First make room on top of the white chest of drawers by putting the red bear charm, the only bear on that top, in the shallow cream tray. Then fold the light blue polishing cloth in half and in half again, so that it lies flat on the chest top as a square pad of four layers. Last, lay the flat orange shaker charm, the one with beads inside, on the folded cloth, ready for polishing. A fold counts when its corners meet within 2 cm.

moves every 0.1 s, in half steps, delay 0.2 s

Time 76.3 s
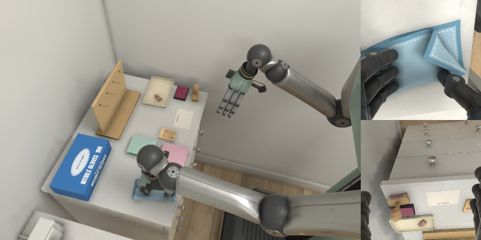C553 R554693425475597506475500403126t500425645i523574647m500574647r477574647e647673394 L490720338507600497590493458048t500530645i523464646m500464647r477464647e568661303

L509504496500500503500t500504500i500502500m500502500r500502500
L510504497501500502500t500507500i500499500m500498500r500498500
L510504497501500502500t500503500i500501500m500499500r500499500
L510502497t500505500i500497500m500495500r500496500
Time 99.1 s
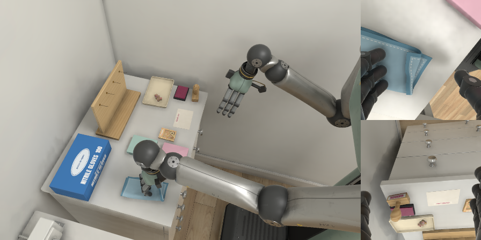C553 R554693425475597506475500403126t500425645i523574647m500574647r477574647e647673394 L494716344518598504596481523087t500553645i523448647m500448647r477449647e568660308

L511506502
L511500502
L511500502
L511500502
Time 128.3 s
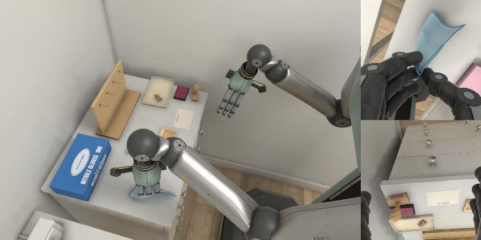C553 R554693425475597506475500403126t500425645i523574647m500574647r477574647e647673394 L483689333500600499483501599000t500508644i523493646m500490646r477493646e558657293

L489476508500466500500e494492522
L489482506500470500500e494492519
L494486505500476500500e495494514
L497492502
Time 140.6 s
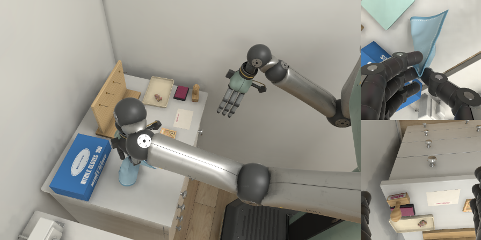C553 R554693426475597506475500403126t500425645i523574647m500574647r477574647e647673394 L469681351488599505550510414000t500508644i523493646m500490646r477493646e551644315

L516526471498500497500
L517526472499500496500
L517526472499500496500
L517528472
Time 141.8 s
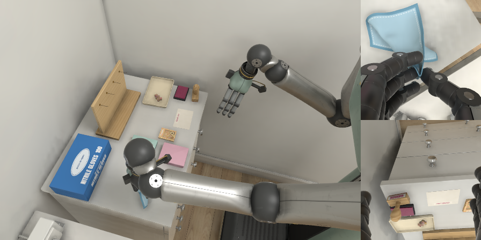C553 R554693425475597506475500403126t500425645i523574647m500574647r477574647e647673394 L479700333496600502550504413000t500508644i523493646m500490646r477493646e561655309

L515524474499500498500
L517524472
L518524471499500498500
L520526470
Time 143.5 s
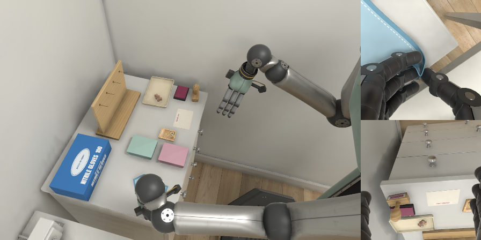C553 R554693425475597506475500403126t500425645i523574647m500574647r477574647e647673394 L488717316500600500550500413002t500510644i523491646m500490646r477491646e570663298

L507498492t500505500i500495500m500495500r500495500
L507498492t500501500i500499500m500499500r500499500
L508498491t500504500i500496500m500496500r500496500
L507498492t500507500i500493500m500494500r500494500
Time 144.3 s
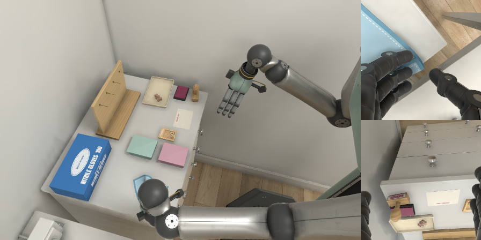C553 R554693425475597506475500403126t500425645i523574647m500574647r477574647e647673394 L490717313500600500550500413024t500521645i523480647m500480646r477480647e572664299

L502496499i500498500
L502482499
L501468502t500499500i500501500
L500466507500492500500t500499500i500501500m500501500r500501500
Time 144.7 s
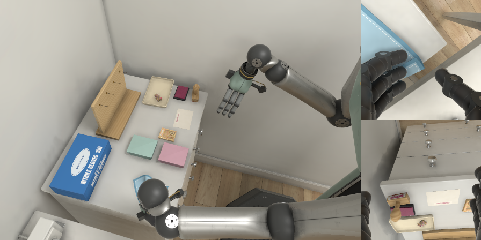C553 R554693425475597506475500403126t500425645i523574647m500574647r477574647e647673394 L490716313500600500550500413036t500527645i523474647m500474646r477474647e572664299

L501472514500484500500t500498500i500502500r500502500
L500486520500476500500i500501500r500501500
L498494524500470500500t500495499i500503500m500502500r500503500
L498498524500466500500t500497500m500503500r500503500
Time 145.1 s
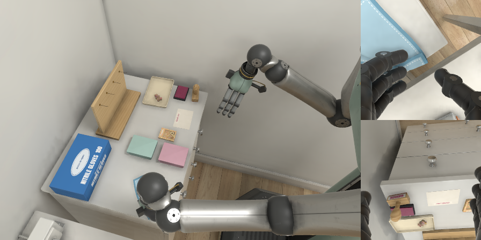C553 R554693425475597506475500403126t500425645i523574647m500574647r477574647e647673394 L490711315500600501555501416035t500527645i523475647m500474646r477474647e572663303

L496498525500466500500t500496500i500504500m500505500r500505500
L498500527500466500500t500497500i500504500m500505500r500504500
L496500528500466500500i500501500m500501500r500501500
L497500530500466500500t500495498i500503499m500502499r500503499
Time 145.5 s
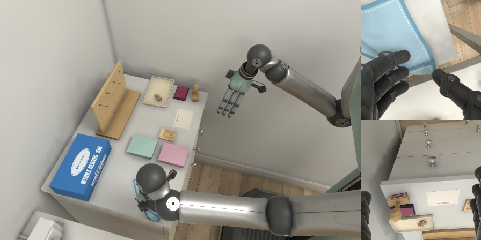C553 R554693425475597506475500403126t500425645i523574647m500574647r477574647e647673394 L489710321500600500576500435027t500523645i523479647m500478646r477478647e572663303

L498500527500468500500t500498500i500503500m500502500r500503500
L499498526500466500500t500496500i500504500m500504500r500505500
L500498527501466502500i500504500
L499498526500468503500t500497501i500504500m500504500r500504500
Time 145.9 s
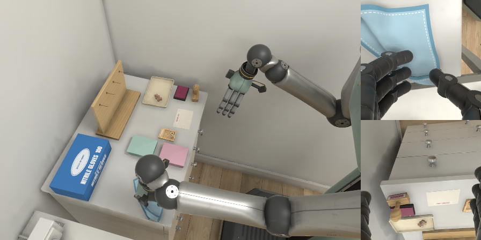C553 R554693425475597506475500403126t500425645i523574647m500574647r477574647e647673394 L488710328501600500590499457021t500520644i523482646m500480646r477481646e571663303

L498498524500468500500t500496500i500504500m500504500r500504500
L498498521500472500500m500504500
L502500519500480500500i500501500m500501500r500501500
L502500509500490500500t500495498i500502499m500502499r500503499
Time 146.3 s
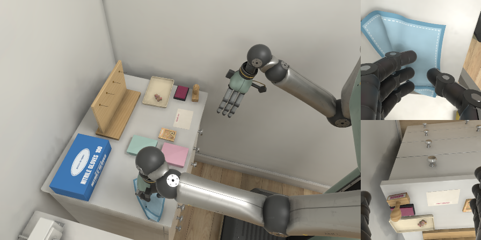C553 R554693425475597506475500403126t500425645i523574647m500574647r477574647e647673394 L487710333500600500598500480014t500516645i523486646m500485646r477486647e570662303

Lt500501500i500499500m500499500r500499500
Lt500498500i500501500m500501500r500502500
Lt500496498i500503499m500503499r500503499
L502500499t500501501i500500501m500500501r500501500
L504512499i500499500
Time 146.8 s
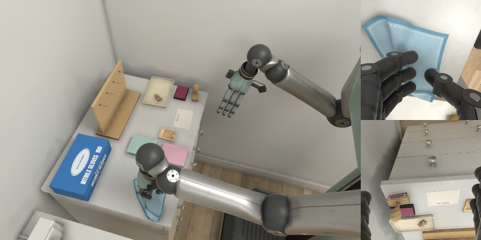C553 R554693425475597506475500403126t500425645i523574647m500574647r477574647e647673394 L487711335500600500599500487010t500514644i523487646m500486646r477487646e569662303

L504526499500504500500t500501501i500499501m500499501
L503530498500506500500t500501501
L503530498501506502500t500499500i500501500m500501499
L504530499501504502500m500502500
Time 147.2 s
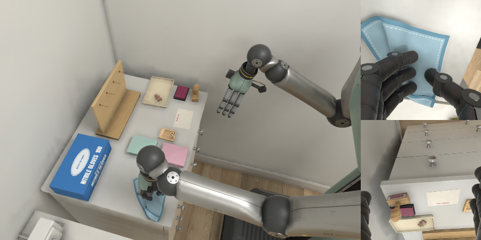C553 R554693425475597506475500403126t500425645i523574647m500574647r477574647e647673394 L487715335500600500599500485010t500514644i523487646m500486647r477489646e569662302

L509528498500504500500
L522514499m500501500
L536502501500504500500
L545502504500504500500
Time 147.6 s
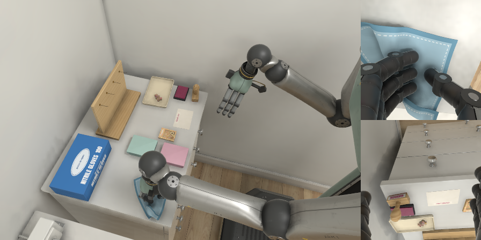C553 R554693425475597506475500403126t500425645i523574647m500574647r477574647e647673394 L488720335500600500598500482007t500513645i523488646m500488646r477489646e569663300

L546502505500504500500r500500501
L546502505
L547502502500504500500m500500501r500499501
L544502502r500499501
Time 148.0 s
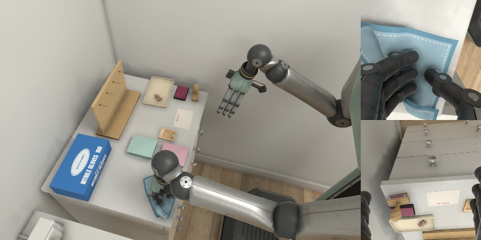C553 R554693425475597506475500403126t500425645i523574647m500574647r477574647e647673394 L497720336499600500598501479007t500513645i523488646m500489646r477489646e577666300

L540500503502502499500t500501500e528506507
L526484501502502503500r500499501e523506508
L511470494503500510500t500502500i500498500m500498500r500497501e523508498
L504468489504500519500t500503500i500497500m500497500r500497500
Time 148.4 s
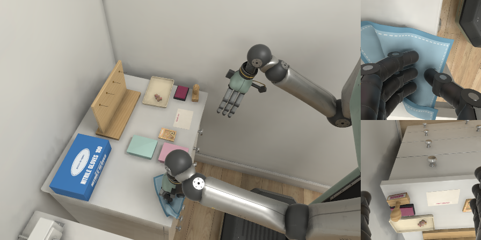C553 R554693425475597506475500403126t500425645i523574647m500574647r477574647e647673394 L505720337498600500597502477007t500513645i523488646m500488647r477488647e585669300

L505474484508500527500t500502500i500498500m500498499r500498499
L506482481508500531500t500504500i500496500m500495499r500496499
L506486481507500532500t500502500i500498500m500498500r500499500
L506490481507500532500t500505500i500495500m500495500r500496500
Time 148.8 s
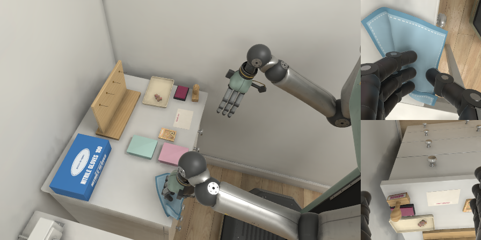C553 R554693426475597506475500403126t500425645i523574647m500574647r477574647e647673394 L506714334482598504596519477011t500516645i523486646m500486647r477486647e592671295

L506492481508500534500t500502500i500498500m500498500r500498500
L508496484510502533500t500505500i500495500m500495500r500495500
L510498487511502532500t500502500i500499500m500498500r500498500e447438342
L516506491510500530500t500505500i500496500m500496500r500495500e431424364
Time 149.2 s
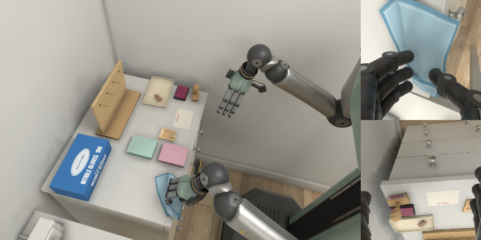C553 R554693425475597506475500403126t500425645i523574647m500574647r477574647e647673394 L507712331458590509588543479019t500519645i523482646m500482646r477483647e595671268

L521516492508500527500t500507500i500493500m500494500r500493500e429426406
L522520489506500525500t500503500i500497500m500498500r500498500e439442446
L523518490505500524500t500504500i500496500m500496500r500496500e458466477
L521516492504500519500t500506500i500495500m500494500r500495500e475486496
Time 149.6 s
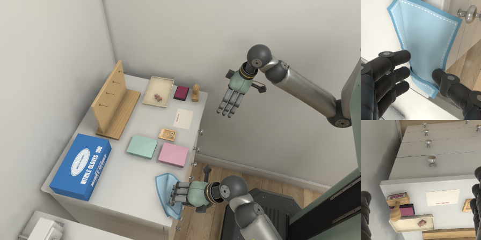C553 R554693425475597507475500403126t500425645i523574647m500574647r477574647e647673394 L509714329440578514576562482029t500524645i523477647m500477646r477477647e581656240

L512508493503500510500t500506500i500494500m500493500r500494500
L503502498501500504500t500505500r500495500
L501498502
hold
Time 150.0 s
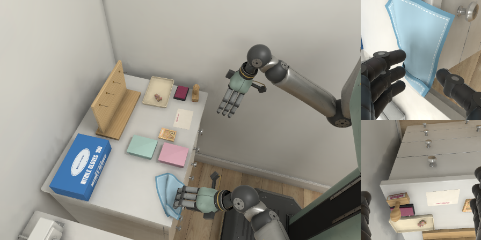C553 R554693425475597506475500403126t500425645i523574647m500574647r477574647e647673394 L512717327431571517569571483040t500530645i523472647m500472646r477472647e575651237

L500502503499498498500t500502500i500498500m500498500r500498500
L493514510498498494500t500503500i500497500m500498500r500498500
L486526515498500491500r500498500
L489530508498500491500m500498500r500498500
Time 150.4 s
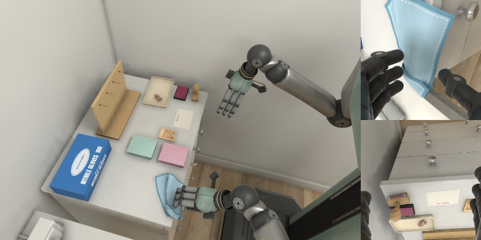C553 R554693425475597507475500403126t500425645i523574647m500574647r477574647e647673394 L512717328432571516570570484045t500532645i523470647m500469646r477470647e575652237

L492526503498500494500
L494524502498500494500
L494522502
L494510502
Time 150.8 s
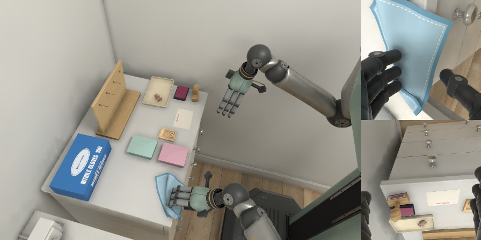C553 R554693425475597507475500403126t500425645i523574647m500574647r477574647e647673394 L509724329436575515573566483048t500534645i523468647m500468646r477468647e576654240

L491502502
L491502502
L491500502m500501500r500502500
L494492499500500503500r500503500
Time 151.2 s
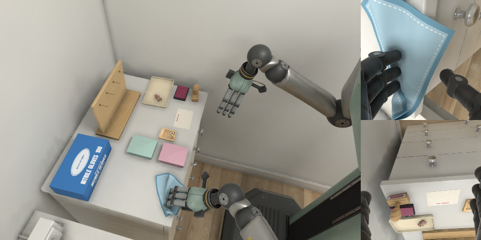C553 R554693425475597506475500403126t500425645i523574647m500574647r477574647e647673394 L507726330437576515574565483049t500534645i523468647m500467646r477466647e576656242

L497488500502500506500t500498500i500502500m500502500
L500490500503500508500t500499500i500501500m500501500r500501500
L503496500502500509500t500495500i500503500m500502500r500502500
L503496500500500507500t500498500i500502500r500502500e490496503
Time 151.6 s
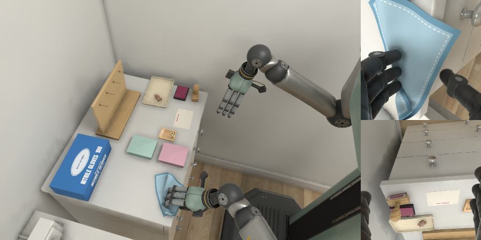C553 R554693425475597506475500403126t500425645i523574647m500574647r477574647e647673394 L506725330435574515572567483047t500533645i523468647m500468646r477468647e575655242

L501498502502500506500t500499500i500501500m500501500r500501500
L500498500t500496499i500503499m500503499r500503499
Lt500499500i500502500m500502500r500502500
Lt500498500i500501500m500501500r500501500
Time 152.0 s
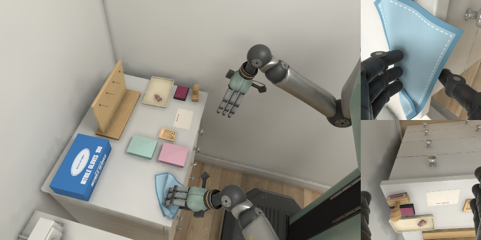C553 R554693425475597507475500403126t500425645i523574647m500574647r477574647e647673394 L506724330431571516569571484044t500531645i523470647m500469646r477469647e574655242

Lt500501500
Lt500499500r500501500
Lt500500501m500501500
hold
L502498503r500501500
hold
Lt500500499
hold
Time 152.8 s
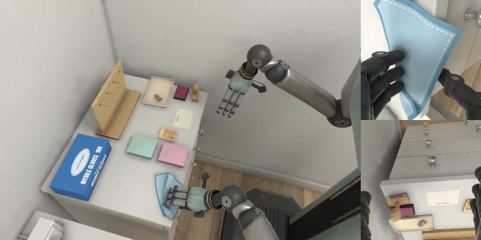C553 R554693425475597507475500403126t500425645i523574647m500574647r477574647e647673394 L506724330431571516569571484040t500530645i523472646m500471646r477471647e574655242

Lt500498499
L504498499t500496500i500504500m500504500r500504500
L506498498t500498500i500501500m500501500r500501500
L509498498t500501500
L509498498t500498500i500502500m500502500r500502500
L509496498t500495500i500506500m500506500r500506500
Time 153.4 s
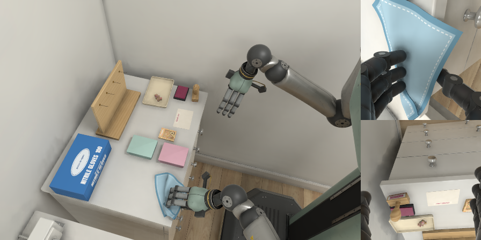C553 R554693425475597507475500403126t500425645i523574647m500574647r477574647e647673394 L506724330431571516569571484036t500527645i523473646m500473646r477473647e574655242

L508496497t500491500i500509500m500509500r500510500
L508496497t500489500i500511500m500511500r500512500
L507496500t500497500i500501500m500501500r500502500
L509496498t500497500i500501500m500501500r500502500
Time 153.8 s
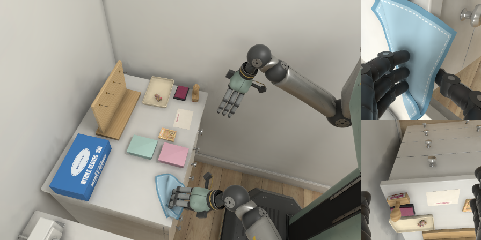C553 R554693425475597506475500403126t500425645i523574647m500574647r477574647e647673394 L508724330431571516569571484025t500522645i523479646m500479646r477479647e574654242

L509496498t500498499i500501500m500501500r500502499
L506496498
hold
hold
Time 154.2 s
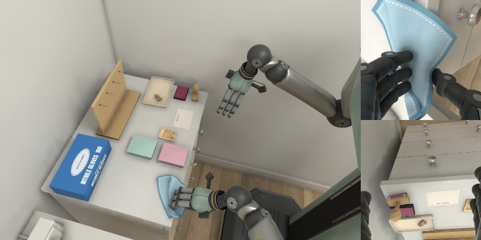C553 R554693425475597506475500403126t500425645i523574647m500574647r477574647e647673394 L509723329431571516569571484018t500518644i523482647m500482646r477482647e575654241

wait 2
L501498502500502500500t500498500i500501500m500501500r500502500
Lt500495499i500503499m500503499r500504499
L500498500t500493498i500504499r500504499
Li500504499m500504499r500504499
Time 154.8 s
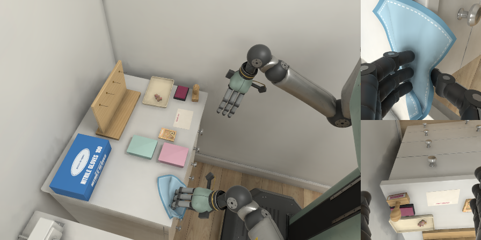C553 R554693425475597506475500403126t500425645i523574647m500574647r477574647e647673394 L509723329431571517569571483016t500517644i523483647m500483646r477483646e575654241

L501498502t500495498r500504499
Lt500497499i500502499
Li500502500m500502500
Lt500498500
Lr500503500
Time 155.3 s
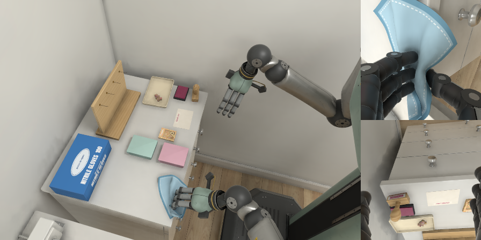C553 R554693425475597507475500403126t500425645i523574647m500574647r477574647e647673394 L509723329431571517569571483005t500510642i523488645m500487645r477487646e575654241

Lt500498500i500502500m500502500
hold
Lt500499500
Lt500500501
hold
Lt500500501
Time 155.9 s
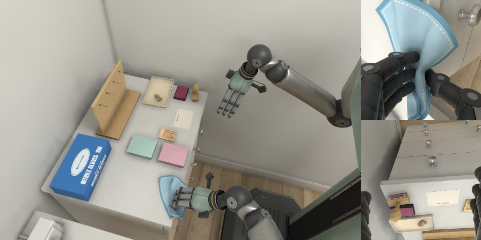C553 R554693425475597507475500403126t500425645i523574647m500574647r477574647e647673394 L509723329431571517569571483004t500509642i523489646m500488646r477487646e575654241

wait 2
L506500498t500499500m500502500r500503500
L509500498t500497499i500502500m500503499r500504499
L504502499t500499499i500501500m500501499r500503499
L501504502t500503500i500498500m500499500r500501499
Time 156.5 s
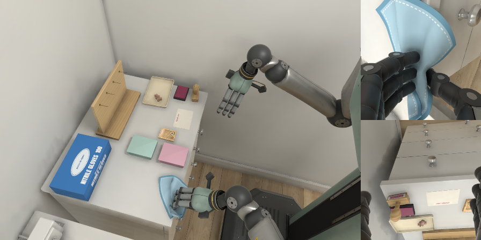C553 R554693425475597507475500403126t500425645i523574647m500574647r477574647e647673394 L509723329431570517568571483004t500510644i523490646m500488646r477487646e575654240

L501504502t500509501i500494500m500495500r500496500
L500506503t500506502i500496501m500498501r500499500
Lt500507501i500494501m500495501r500497500
L497504502t500503501i500497501m500498501
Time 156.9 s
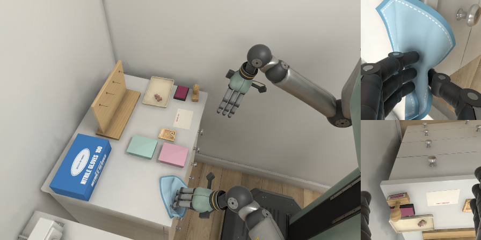C553 R554693425475597507475500403126t500425645i523574647m500574647r477574647e647673394 L510723329431570517568571483008t500512644i523488646m500487646r477486646e575654241

Lt500506500i500495500m500495500r500496500
L497504502t500508500i500493500m500491500r500493500
L492504503t500510500i500491500m500488499r500490499
L488504504t500507500m500489499r500491499
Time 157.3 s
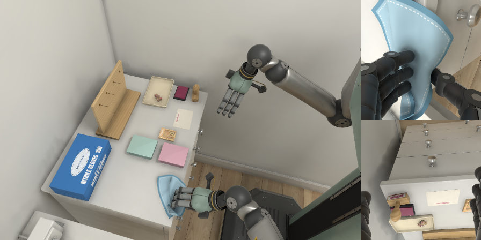C553 R554693425475597506475500403126t500425645i523574647m500574647r477574647e647673394 L509724330431570517568571483017t500518645i523483647m500483647r477481647e575655241

L487502502m500496500
L488502501m500501500
Lr500501501
Lr500503501
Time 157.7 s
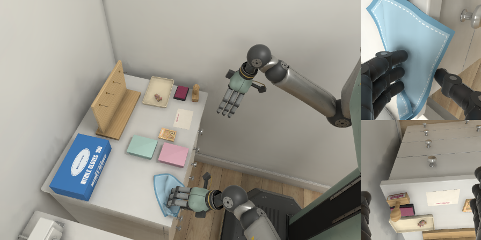C553 R554693425475597507475500403126t500425645i523574647m500574647r477574647e647673394 L507725330431571517569571483038t500527645i523475647m500471646r477471646e575655242

Lr500504501
Lr500504500
Lr500504500
hold
Lr500504499
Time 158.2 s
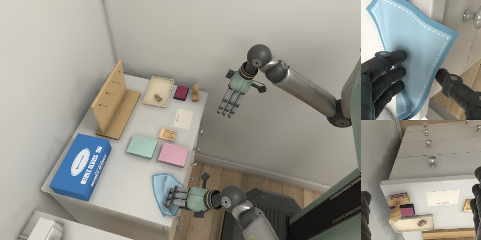C553 R554693425475597507475500403126t500425645i523574647m500574647r477574647e647673394 L506725330431571517569571483036t500527645i523474647m500473646r477472647e574655242

L503504500
L503508500r500504499
hold
L503504500499498498500r500505499
L505504504499488498500m500501500r500506499
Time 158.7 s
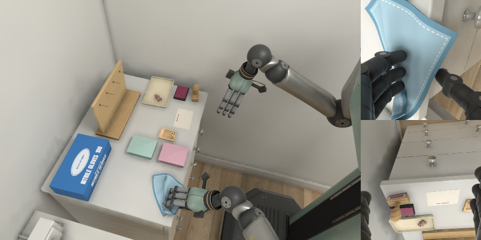C553 R554693425475597506475500403126t500425645i523574647m500574647r477574647e647673394 L506726330431570517568571483036t500527645i523474647m500473646r477472647e575655243

L509506506500478497500
L513506508500474497500m500502500r500507499e490520547
L513504508499474498500r500508499
L508496504499482498500m500503500r500509499
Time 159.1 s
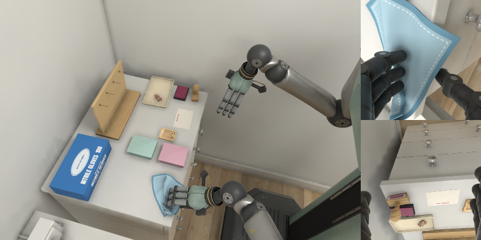C553 R554693425475597507475500403126t500425645i523574647m500574647r477574647e647673394 L506726331430571509570571491037t500527645i523474647m500472647r477471647e574657247

L506490501500496500500m500504500r500510499
L500490493500510500500r500509498
L495492486500520500500m500501500
L491494484502526499500m500499500
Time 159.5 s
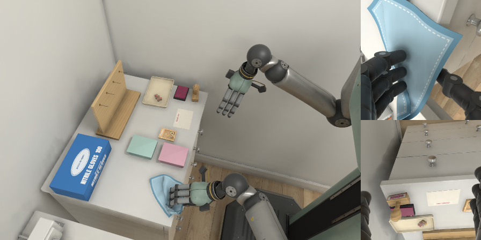C553 R554694426475597506475500403126t500425645i523574647m500574647r477574647e647673394 L507725332429571503570571496035t500527645i523474647m500475647r477476647e572659253

L492494486502526499500r500501500
L497492492500516500500r500499500
L500488500r500498501
L500484503r500495501
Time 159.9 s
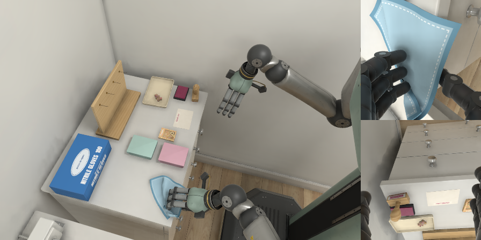C553 R554693425475597507475500403126t500425645i523574647m500574647r477574647e647673394 L506724329431571515569571484035t500527645i523474647m500475647r477480645e575655242

L501484502r500495501
hold
hold
L502498499
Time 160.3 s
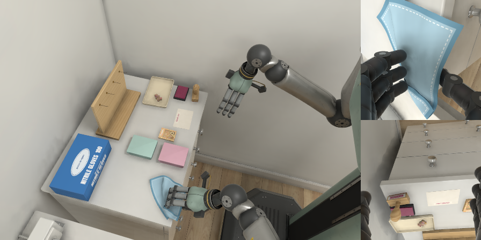C553 R554693425475597506475500403126t500425645i523574647m500574647r477574647e647673394 L505721329431571516569571484035t500527645i523474647m500474647r477476646e574654241

hold
Lt500498500i500502500m500502500r500501500
L504500499t500495500i500506500m500505500r500505500
L507500500
L509500498t500495500i500506500m500505500r500505500
L508502497t500495500i500506500m500505500r500505500
